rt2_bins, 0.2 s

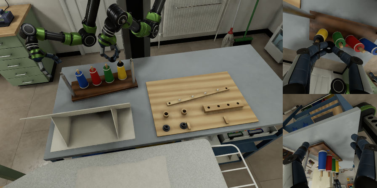R 346 -602 96, 14 39 -91, -94 33 0, 110, tips 0 -65 146, 12 62 147, -12 63 147. L 463 -236 198, 1 1 -100, 16 -99 -1, 12, tips 0 14 145, 12 -14 146, -12 -16 147. Base. Camera 1207 -209 813, -59 10 -80, 21 98 -4

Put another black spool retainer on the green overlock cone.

0 128 128 128 128 128 128 32 128 128 128 128 128 128 128 128 128 128 114 124 129 128 127 255 128 128 128 128 128 128 128 128 128 128 128 128
